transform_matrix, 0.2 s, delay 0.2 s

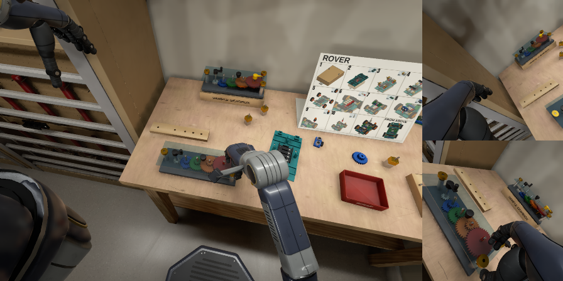R 404 6 109, 0 0 -100, 90 43 0, 44, tips 15 19 125, 23 79 126, 6 76 125, -10 40 66, -21 39 59. L 406 374 434, 0 0 -100, -100 0 0, 96, tips 15 12 123, 21 -106 124, 4 -106 125, -13 -107 122, -28 -104 102. Base. Head 12 55. Camera 103 17 685, 56 12 -82, 21 -98 0
right matrix: -0.433 0.902 0.000 0.404 0.902 0.433 -0.002 0.006 -0.002 0.000 -1.000 0.109; gripper: 0.044; thumb: 0.015 0.019 0.125; index: 0.023 0.079 0.126; middle: 0.006 0.076 0.125; ring: -0.010 0.040 0.066; little: -0.021 0.039 0.059
left matrix: 0.000 -1.000 -0.003 0.406 -1.000 0.000 -0.002 0.374 0.002 0.003 -1.000 0.434; gripper: 0.096; thumb: 0.015 0.012 0.123; index: 0.021 -0.106 0.124; middle: 0.004 -0.106 0.125; ring: -0.013 -0.107 0.122; little: -0.028 -0.104 0.102
base: 0.000 0.000 0.000
head: 0.209 0.961

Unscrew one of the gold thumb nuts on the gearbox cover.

right matrix: -0.164 0.986 -0.002 0.403 0.986 0.164 -0.001 0.007 -0.001 -0.002 -1.000 0.108; gripper: 0.032; thumb: 0.016 0.027 0.124; index: 0.023 0.071 0.125; middle: 0.006 0.069 0.124; ring: -0.010 0.040 0.064; little: -0.021 0.039 0.058
left matrix: 0.000 -1.000 -0.003 0.406 -1.000 0.000 -0.003 0.374 0.003 0.003 -1.000 0.434
head: 0.208 0.959
